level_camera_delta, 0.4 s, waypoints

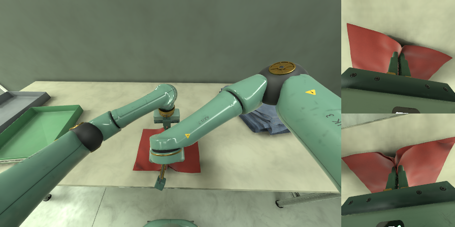R -13 462 193, -1 97 26, -100 0 -3, 4. L -17 462 339, 0 100 -3, 100 0 3, 4. Base. Head 0 46. Camera 1308, 0 72 70, 100 0 0

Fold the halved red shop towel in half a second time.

R511458500500500500498 L511459501500500500502 B500500500 E500504
